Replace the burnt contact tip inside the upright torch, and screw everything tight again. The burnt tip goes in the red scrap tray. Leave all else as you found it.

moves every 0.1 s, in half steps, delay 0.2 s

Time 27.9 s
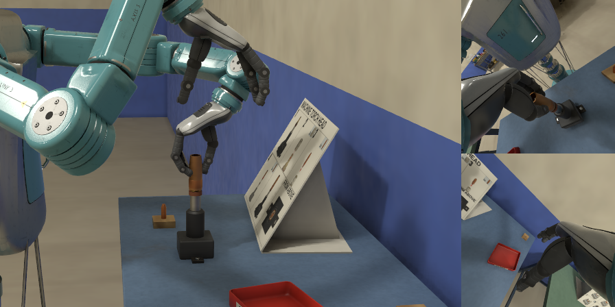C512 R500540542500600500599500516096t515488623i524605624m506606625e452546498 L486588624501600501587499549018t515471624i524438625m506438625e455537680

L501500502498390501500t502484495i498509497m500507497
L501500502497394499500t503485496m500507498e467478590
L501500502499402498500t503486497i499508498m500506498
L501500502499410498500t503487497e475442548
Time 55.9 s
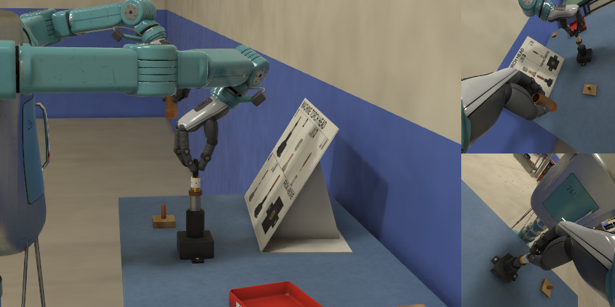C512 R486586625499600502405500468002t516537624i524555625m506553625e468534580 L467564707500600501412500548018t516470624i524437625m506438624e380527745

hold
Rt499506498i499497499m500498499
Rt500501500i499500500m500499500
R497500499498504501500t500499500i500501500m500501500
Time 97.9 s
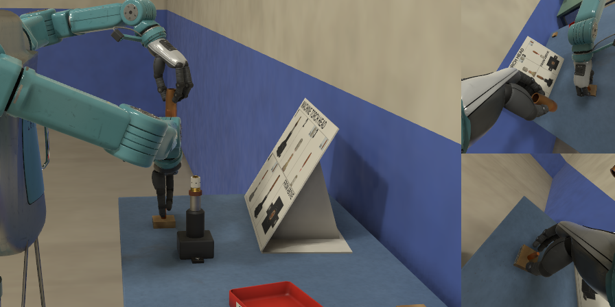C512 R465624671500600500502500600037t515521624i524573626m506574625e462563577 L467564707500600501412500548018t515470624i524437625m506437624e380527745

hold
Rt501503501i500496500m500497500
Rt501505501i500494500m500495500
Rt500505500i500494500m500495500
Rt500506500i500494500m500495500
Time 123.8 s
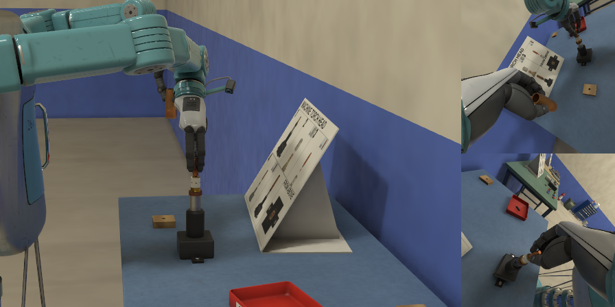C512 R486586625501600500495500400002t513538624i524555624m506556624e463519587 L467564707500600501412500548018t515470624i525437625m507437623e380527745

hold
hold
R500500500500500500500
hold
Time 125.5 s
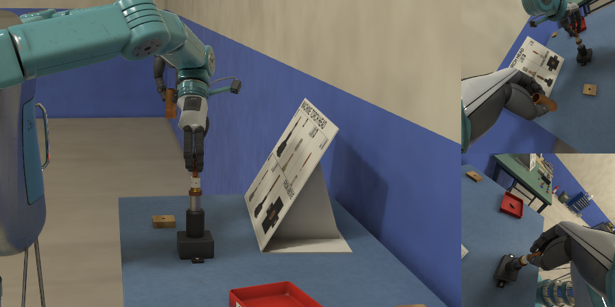C512 R487586624501600500492500400007t513535624i524557625m506557625e463517587 L467564707500600500412500548018t516470624i525437625m507437623e380527745

R499500498499432503500t501492500i500508501m500508501e524518459
R497502499501412502500t502491500e532532443
R498502501501400502500t502491500i500506500m501505500e533540434
R501498502500396500500t501497500i500503500m501502500
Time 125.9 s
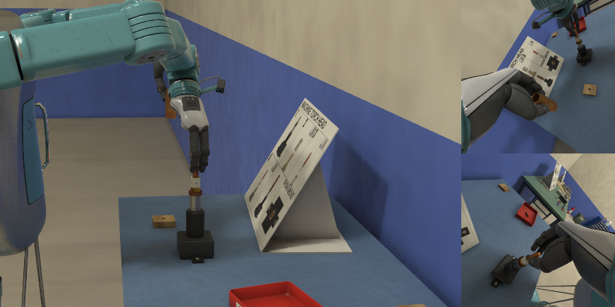C512 R486586624500600500547500412022t515528624i524565625m506566625e468521579 L467564707500600500412500548018t516470624i525437625m507437623e380527745

R501498502501396497500
R500500500500396500500e513470427
R499502498498396501500
R499500498500396500500
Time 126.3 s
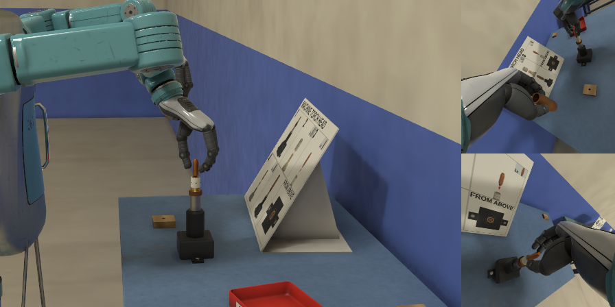C512 R486586625501600500592499460025t515526624i524567625m506567625e472520565 L467564707500600500412500548018t516470624i525437625m507437623e380527745

R500500500501396502500
R500500500501396502500
R499500498500396500500e492498410
R499500498500396500500
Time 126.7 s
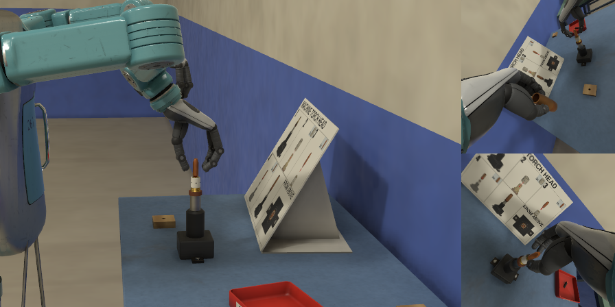C512 R486586624501600499589500545025t515526624i524567625m507567625e473519545 L467564707500600500412500548018t516470624i525437625m507437623e380527745

R499500498499402503500
R502502499499416503500
R503500501501426502500
R503500501501430502500
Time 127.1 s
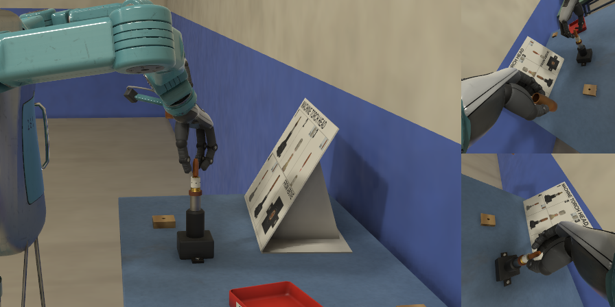C512 R486586624501600498547501588025t515526624i524567625m507567625e471518533 L467564706500600500412500548018t516470624i525437625m507437623e380527745

R504500500503430501500e506548493
R504500500503430501500e509578501
R502502499500422500500
R499500498497408499500
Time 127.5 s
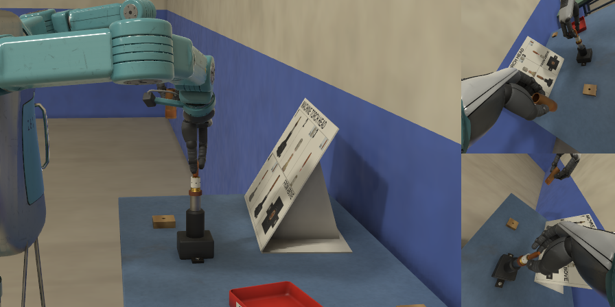C512 R486586624500600500498500600025t515526624i524567625m507567625e472527532 L467564707500600501412500548018t516470624i525437625m507437623e380528745

R498500501498400501500
R499502503500396500500
R500502500500394500500
R499500498497394499500e498494614
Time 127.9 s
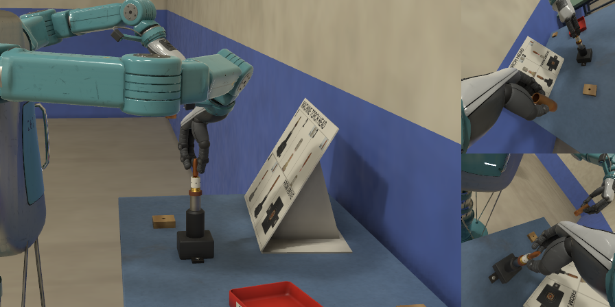C512 R486586624500600500434500575025t515526624i524567625m507567625e474537545 L467564707500600501412500548018t516470624i525437625m507437623e380527745

R498500501497394499500
R500500500497394497500e480482617
R500502500497404497500
R500500500497420497500
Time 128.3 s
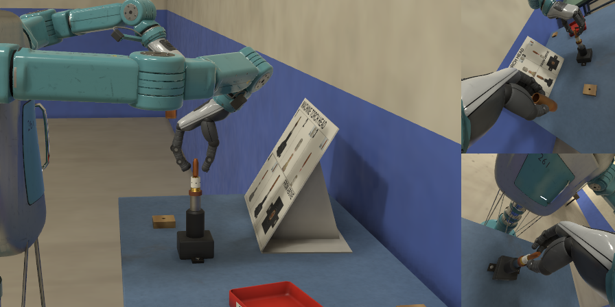C512 R486586624499600501400499507025t515526624i524567625m507567625e472536569 L467564707500600501412500548018t516470624i525437625m507437623e380527745

R502500499497446497500
R502498499498474496500
hold
hold
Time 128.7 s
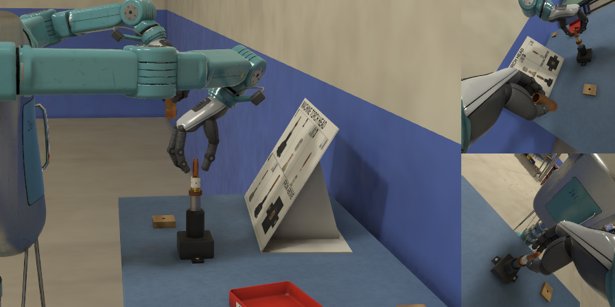C512 R486586624500600500406500466025t515526624i524567625m507567625e468535580 L467564707500600501412500548018t516470624i525437625m507437623e380527745

hold
Rt500504500i500496500m500495500
hold
Ri500495500m500495500
Rt500503500i500495500m500495500
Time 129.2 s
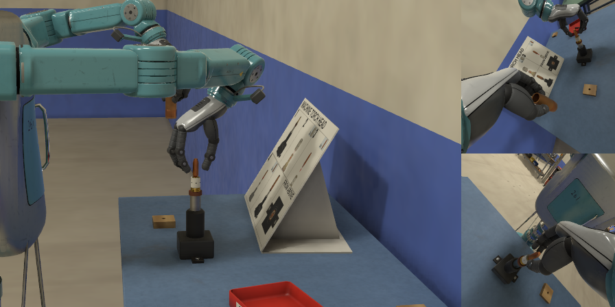C512 R486586624501600500406501466020t515529624i524564625m507563625e468534580 L467564707500600501412500548018t516470624i525437625m507437623e380527745

Rt500503500i500495500m500495500
Ri500495500m500495500
Rt500503500i500496500
Rt500503500
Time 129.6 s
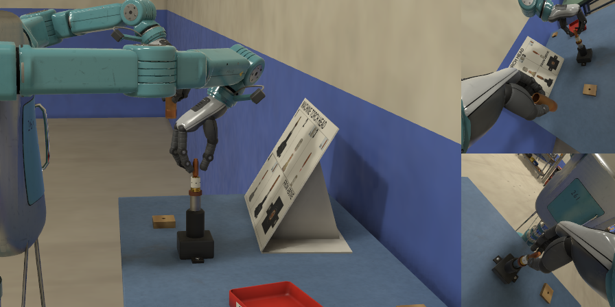C512 R486586624501600500406501466012t516532624i524559625m507558625e468534580 L467564707500600501412500548018t516470624i525437625m507437623e380527745

Rt500503500
Rt499501500
Rt500503499i499498499m500497499
Rt500507498i499496499m500496498
R500500500500514500500t500505498i499497499
R500500500500540500500t500506498i500497499e512498473
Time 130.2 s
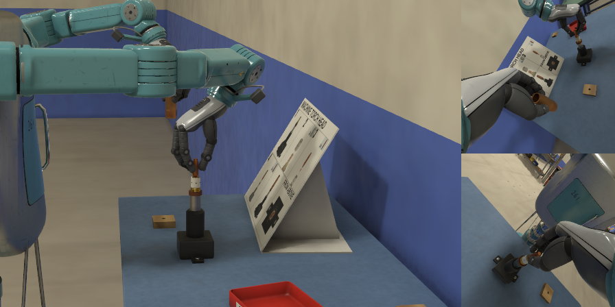C512 R486586624501600500406501466006t515534624i523555625m507556625e468534580 L467564707500600501412500548018t516470624i525437625m507437623e380527745

R502500499500566500500t501507498m499496499
R502498499500588500500t501508498i500497499
R500498500503602501500t502509498i499496499m499494498e525508390
R500498500503608501500t502510497i499495498m500494497
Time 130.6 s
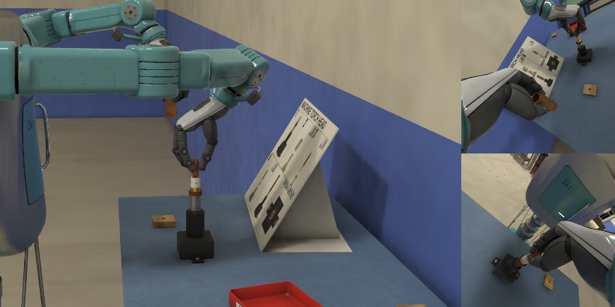C512 R486586624501600499400501500004t515536623i524554625m506555625e472535569 L467564707500600500412500548018t516470624i525437625m507437623e380527745

R500498500503608501500t502511497i498494498m500494497 Lt504471488i497514495m499513494
R500500500502608499500e499492390
R502500499502608499500
R502500499503608501500t501511496e487458419
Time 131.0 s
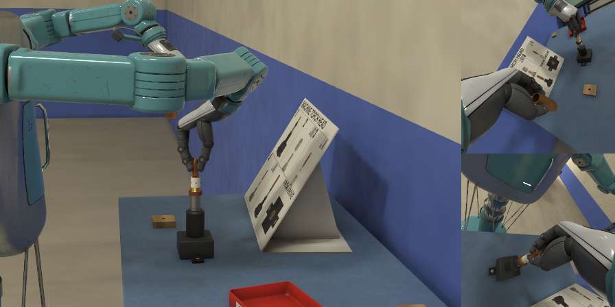C512 R486586624501600499429501571003t515536624i524554625m506555625e474535545 L467564707500600500412500548018t516470624i525437625m507437623e380527745

R502500499503598501500e486438441
R502500499502584499500
R502500499502572499500
R500500500502570499500e493458499
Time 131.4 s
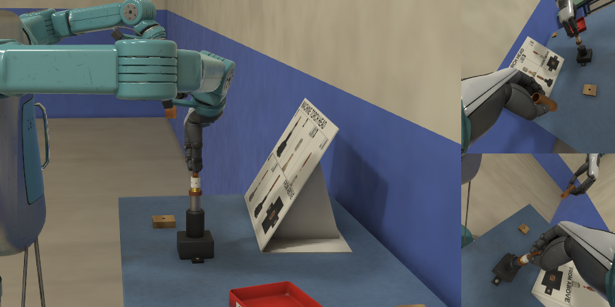C512 R486586624500600499496501600002t516537624i524554625m506555625e472524532 L467564706500600500412500548018t516470624i525436625m507437624e380527745

R500500500500570500500e500498500
R500500500500572500500e507538506
R502500499502582499500
R502500499502596499500
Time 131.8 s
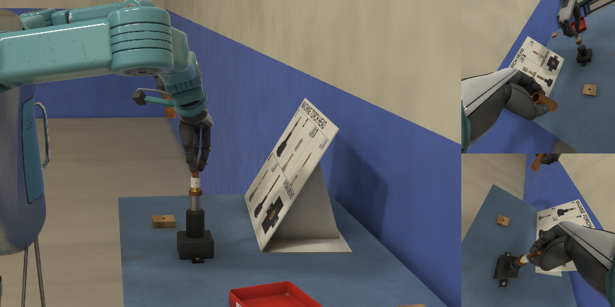C512 R486586624500600499545501589002t515537623i524554625m506555625e472523532 L467564707500600501412500548018t516470624i525436625m507437624e380527745

R502500499502604499500
R503500501500608500500i498492497m499493497e511502587
R502502499500608500500e506498595
R502502499500608500500e498496603
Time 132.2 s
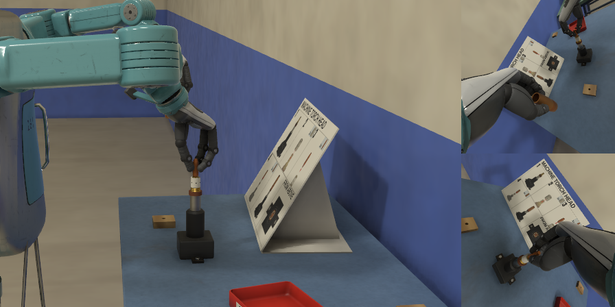C512 R486586624500600500592500539002t516537623i524554625m506554625e474525545 L467564707500600501412500548018t516470624i525436625m507437624e380527745

R501500497499606498500
R501502497499606498500e485486593
R501500497500606500500t502513496m501496498
R501500497500606500500
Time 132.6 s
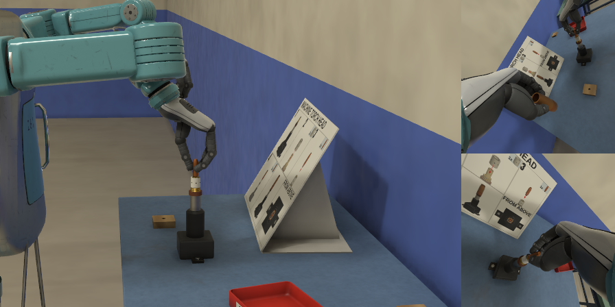C512 R486586624500600500592500462002t515536624i523553625m505552624e472524565 L467564707500600501412500548018t516470624i525436625m507437624e380527745

R502500499500606500500e482520564
R500500500499606498500e477500564
R501500502499592498500t501512496e477488549
R501500502499564498500e482484534
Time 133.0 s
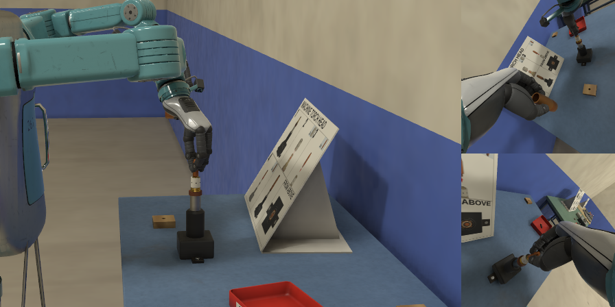C512 R486586624500600500538500408002t516536624i523553625m506553624e468527580 L467564706500600501412500548018t516470624i525436625m507437624e380527745

R500502500500544500500e477456534
R502502499502534499500t501511497i499494498m499497499e475444532 Lt503472489
R503500501501520497500
hold
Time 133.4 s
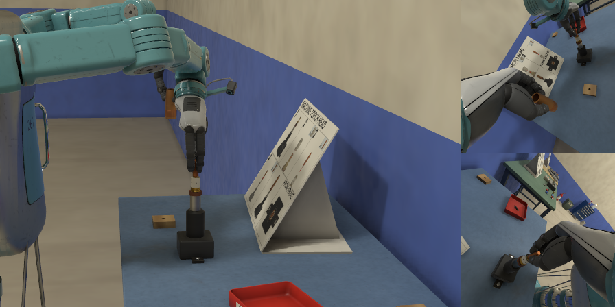C512 R486586624499600499493499400002t516536624i523553625m507553624e463519587 L467564706500600501412500548018t516470624i525436625m507437624e380527745

Rt501507498i498495498m500497499
Rt501504498i499496498m501498499
Rt500503499i499497499m500499499
R502500499500498500500t500501500i500499500m500499500
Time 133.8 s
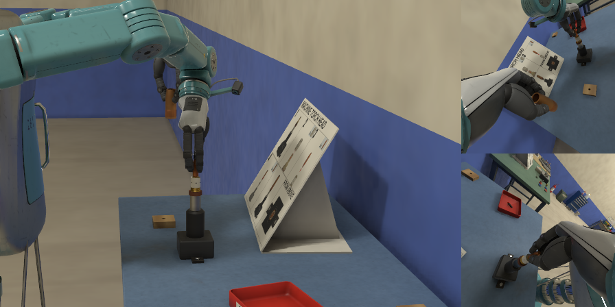C512 R486586625500600499487499401003t515536624i524554625m506554625e463518588 L467564707500600501412500548018t516470624i525436625m507437624e380527745

R502500499500496500500t500500501i500501500m499501500
R502500499500490500500t500499500m500502500 Lt503473489m499513494
R501502497500480500500t500499500i500502500m500503500e506500489
R501502497500460500500t500498499i500503500m500503500e515508474
R499502498501440502500t500493500i500509500m500509500e522514460
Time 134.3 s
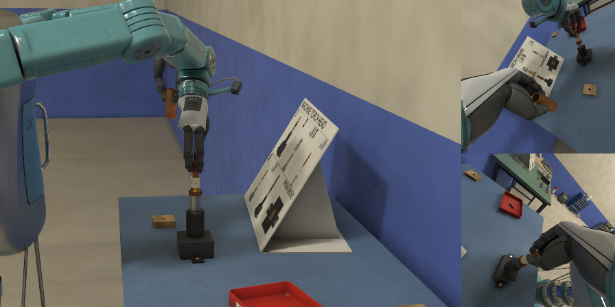C512 R486586624501600499495499400006t515534624i524555625m506556625e463518587 L467564707500600500412500548018t516470624i525436625m507437624e380527745

R497500499501418502500t500490500i500511500m500511500e529526451
R498500501500402500500t500490500m501509500e531538441
R501498502499396498500t500497500e526524434
R501500502502396499500t500501500e518488436
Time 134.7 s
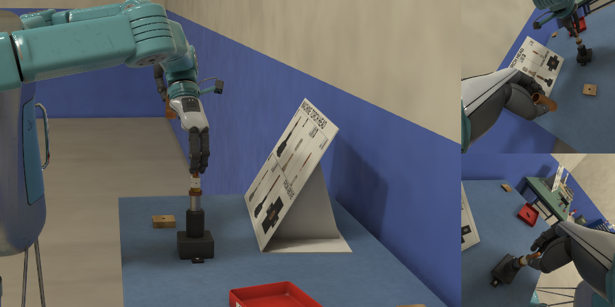C512 R486586624500600500542500409022t515527624i524564625m506565625e469523577 L467564707500600500412500548018t516470624i525436625m507437624e380527745

R500500500500396500500t500503500
R499500498498396501500
R502500499500396500500
R502500499501396502500
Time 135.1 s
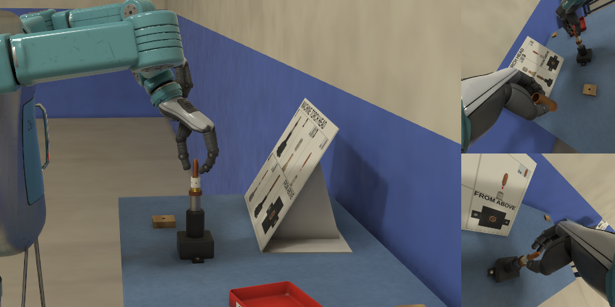C512 R486586624501600499593499464026t515526624i524567625m506567625e472520562 L467564707500600500412500548018t516470624i525436625m507437624e380527745

R499500498501396502500
R499500498501396502500e493500407
R500500500501396502500
R500500500501400502500
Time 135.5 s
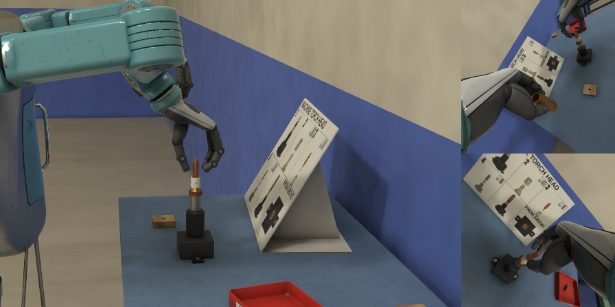C512 R486586624500600499587500549025t515527624i524567625m506567625e473519542 L467564706500600500412500548018t516470624i525436625m507437624e380527745

R500502500501412502500
R502500499501424502500
R504500500501430502500
R504500500500430500500
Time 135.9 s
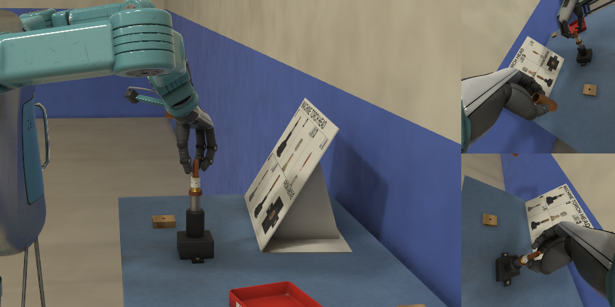C512 R486586624500600499545501589025t515527624i524567625m506567625e471519532 L467564706500600500412500548018t516470624i525436625m507437624e380527745

R503500501500430500500e508564503
R501500502500424500500e510582518
R500502500500412500500
R500502500500402500500
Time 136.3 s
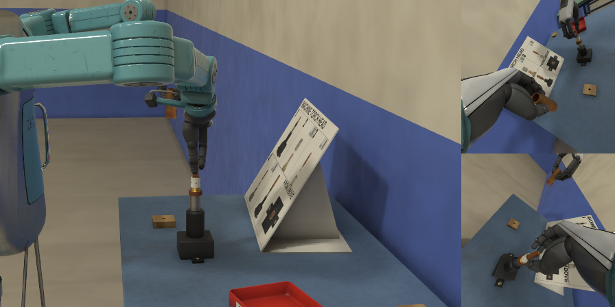C512 R486586624500600499495501600025t515527624i524567625m506567625e472531533 L467564707500600501412500548018t516470624i525436625m507437624e380527745

R498502501500398500500
R500500500500396500500
R500500500497394499500e502494612
R500500500497394499500e494480618
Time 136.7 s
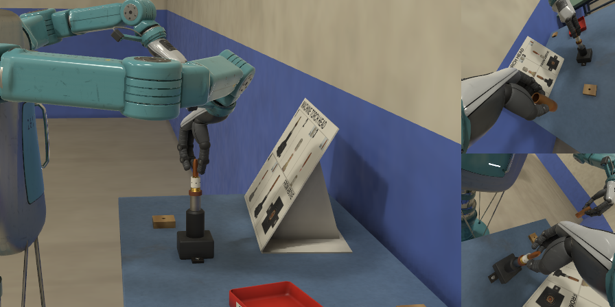C512 R486587624500600500431500572025t515527624i524567625m506567625e474538549 L467564707500600501412500548018t516470624i525436625m507437624e380527745

R500500500499394498500
R500498500498400496500
R500500500497414497500
R502500499497436497500
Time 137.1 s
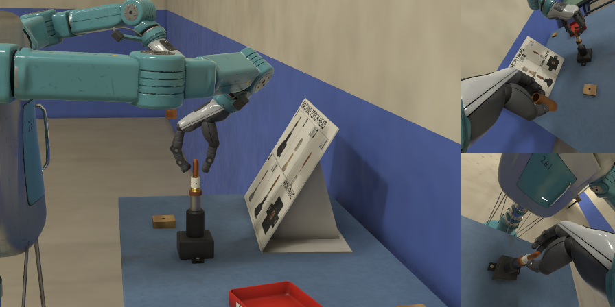C512 R486587624499600501400499504025t515527624i524567625m506567625e471536572 L467564707500600501412500548018t516470624i525436625m507437624e380527745

R501500497497466497500
Re498490510 Lt502473489
R502500499
hold
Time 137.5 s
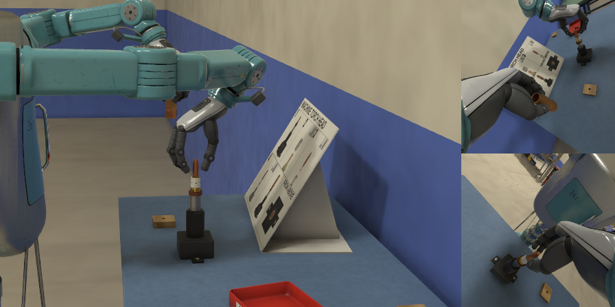C512 R486586624499600500406499466025t515527624i524567625m506567625e468535580 L467564707500600501412500548018t516470624i525436625m507437624e380527745

hold
Rt500503500i500496500m500497500
Rt500504500i500495500m500495500
Rt500504500i500495500
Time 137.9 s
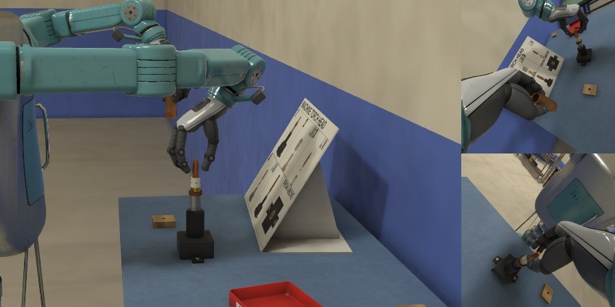C512 R486586624500600500406500466025t515527624i524567625m506567625e468534580 L467564707500600501412500548018t515470624i525437625m507437624e380527745

Rt500504500i500495500m500495500
Rt500504500i500495500m500495500
Rt500504500i500495500m500495500
Rt500504500i500496500m500495500
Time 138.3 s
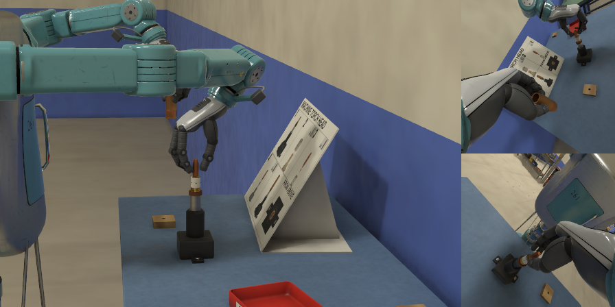C512 R486586624500600500406500466014t515531624i524561625m506561625e468534580 L467564707500600501412500548018t515470624i525437625m507437624e380527745

Rt500504500m500497500
Rt500502499i499499499m500500499
Rt500506498i499497499m500498499
Rt501510496i499496498m500496497
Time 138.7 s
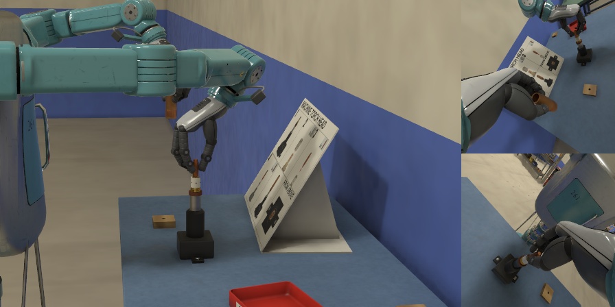C512 R486586624500600500406500466007t515534624i524556625m506557625e468534580 L467564707500600501412500548018t515470624i525437625m507437624e380527745

Rt501511496i499496498
R500500500500508500500t501509498i499497499m499496499
R500500500500530500500t501509497i499497499m499496499
R500498500502558499500t501508498m499497499
R500500500502584499500e526506417
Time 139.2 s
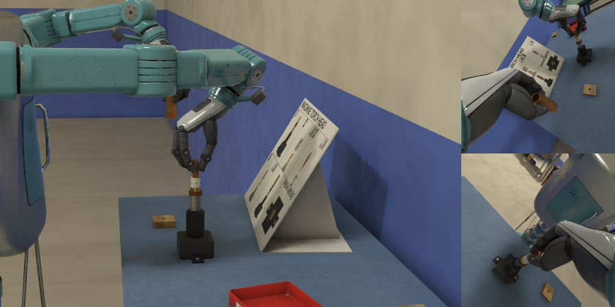C512 R486587624500600499403500475004t515536624i523554624m506555625e469535578 L467564707500600500412500548018t515470624i525437625m507437624e380527745

R500500500500600500500
R500500500500606500500t500508498i499496499m500497499
R500500500502606499500t500509497i499495498m500496498e511502382
R500498500503606501500t501511496i499494498m500495498
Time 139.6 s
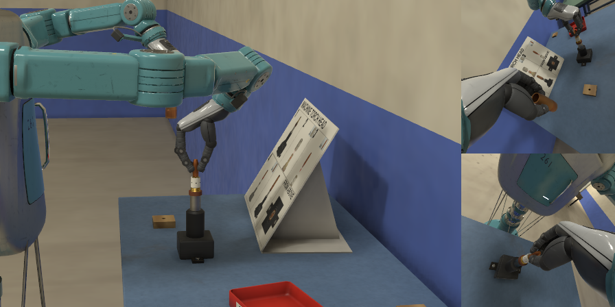C512 R486587624501600499409502542003t515537624i523555625m506555624e474536558 L467564706500600500412500548018t515470624i525437625m507437624e380527745

R500498500503606501500e494482398
R503500501502604499500t501511496
R501498502502600499500i498493498m500495498e487448434
R501498502503588501500e489432463
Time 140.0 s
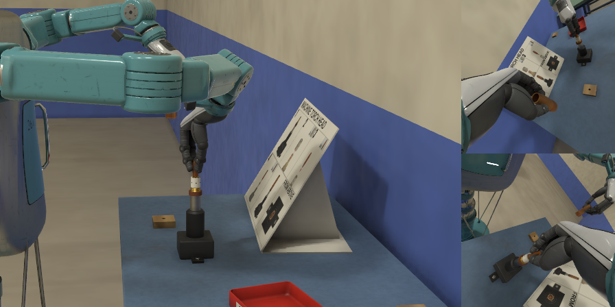C512 R486587624501600498464502593002t516537623i524555625m506555624e473533537 L467564706500600500412500548018t515470624i525437625m507437624e380527745

R503498501503578501500
R500500500503572501500e493460494
R500500500502574499500e499508494
R502500499500576500500
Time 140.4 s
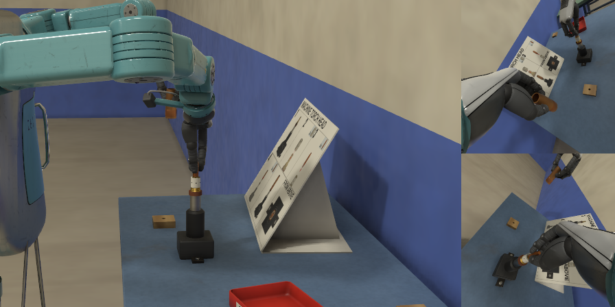C512 R486587624501600499523501597002t515537624i523554625m506554624e471520532 L466564707500600500412500548018t515470624i525437625m507437624e380527745

R503500501500582500500
R503500501500594500500
R502500499502604499500
R502500499502606499500
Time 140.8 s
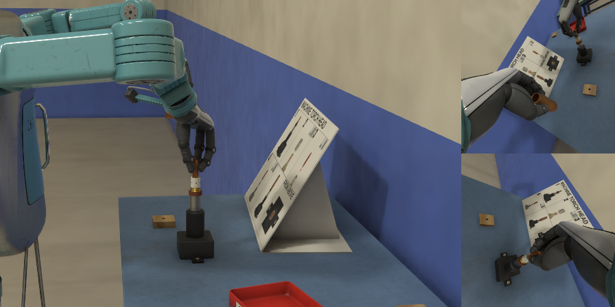C512 R486587624500600499575501567002t515537624i523554625m506554624e472523536 L466564707500600501412500548018t515470624i525437625m507437624e380527745

R502500499502608499500e507508593
R504500498500608500500
R504500498500606500500e494508598
R502500499500606500500t500513496e485480598
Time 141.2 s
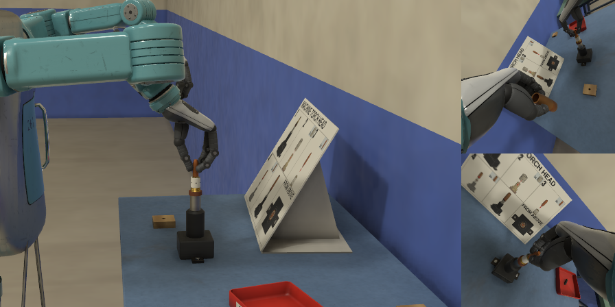C512 R486587624500600500600500494002t515536624i523554625m506554624e474526555 L467564707500600501412500548018t515470624i525437625m507437624e380527745

R502500499499608498500
R502500499499608498500e482514575
R501500497500606500500e482524566
R501502497500606500500e479506559
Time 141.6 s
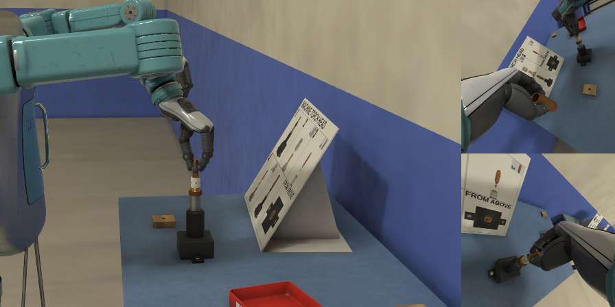C512 R486587625501600500566499425002t514536624i523553625m506554624e471526573 L467564707500600501412500548018t515470624i525437625m507437624e380527745

R501502497500596500500e480494550
R502500499500570500500e484492533
R499502498500546500500e482468529
R499502498502536499500e474438531
